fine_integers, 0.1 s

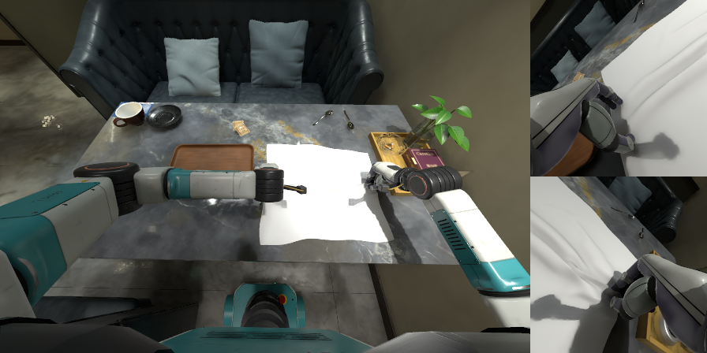R 432 -369 14, 0 0 -100, 100 2 0, 0, tips 16 38 121, 24 52 120, 6 50 122, -9 31 76, -18 31 68. L 420 -16 15, 0 0 -100, -100 -2 0, 58, tips 15 -11 122, 24 -83 122, 6 -84 123, -9 -31 78, -18 -32 70. Camera 114 1 563, 53 1 -85, 2 -100 0
43192,-36868,1388,21948,22431,44,0,1595,3805,12058,2353,5154,12022,607,5010,12167,-856,3052,7567,-1811,3130,6780,41995,-1649,1499,-22423,21994,-4,5826,1497,-1066,12194,2417,-8342,12250,623,-8443,12284,-863,-3139,7812,-1849,-3242,7023

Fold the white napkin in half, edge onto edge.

43053,-36995,842,22021,22444,-16,0,1505,3636,12145,2303,5047,12021,619,5036,12192,-857,3023,7458,-1757,3170,6829,42129,-1743,1452,-22407,22013,10,5861,1494,-1042,12197,2414,-8360,12249,624,-8481,12306,-863,-3131,7774,-1825,-3259,7071
